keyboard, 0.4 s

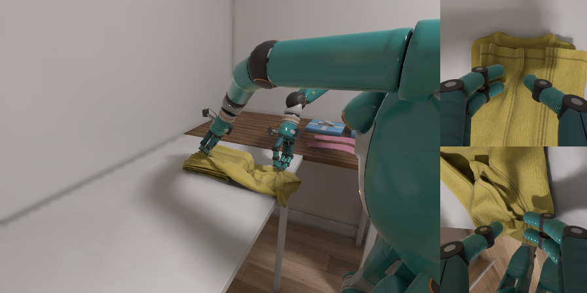R 204 401 841, -29 84 -46, 60 54 59, 25, tips 0 -22 146, 12 20 147, -12 20 147. L -45 365 898, -42 87 26, 48 -3 87, 23, tips 0 21 146, 12 -20 147, -12 -19 147. Base. Camera 1229, 0 37 93, 100 1 0

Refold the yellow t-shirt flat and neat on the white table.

R> d5 r19 w10 i1 q3 j3 z7 thumb 0 -3 0 index 0 3 0 middle 0 3 0 L> a4 r15 s12 i3 e2 l3 z7 thumb 0 3 0 index 0 -3 0 middle 0 -3 0
